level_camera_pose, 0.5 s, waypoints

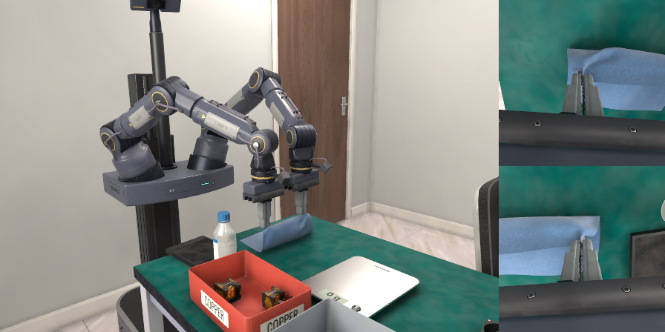R 31 356 939, -1 100 0, -77 0 -63, 2. L 146 355 1034, 0 100 1, -77 0 -64, 2. Camera 431, -1 20 98, 100 3 0
R508589485499600500423500437002 L536589509500600501423500436002

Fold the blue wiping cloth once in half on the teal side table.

R499596495499600500423500437000 L528596519500600501423501436000
